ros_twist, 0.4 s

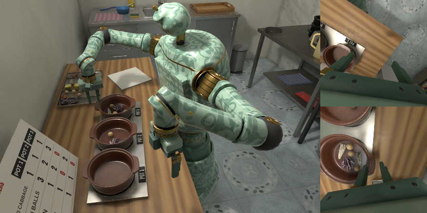R 499 -187 129, 0 1 -100, 100 -3 0, 33. L 400 421 253, 0 0 -100, 0 100 0, 110. Base. Camera 613 823 794, -35 -72 -60, -89 45 -1

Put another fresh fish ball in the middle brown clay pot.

right_twist: {linear: {x: 0.021, y: -0.225, z: 0.001}, angular: {x: 0.00, y: 0.00, z: -0.15}}
right_gripper: {position: 0.033}
left_twist: {linear: {x: 0.000, y: 0.000, z: 0.000}, angular: {x: 0.00, y: 0.00, z: 0.00}}
left_gripper: {position: 0.110}
cmd_vel: {linear: {x: 0.000, y: 0.000}, angular: {z: 0.000}}
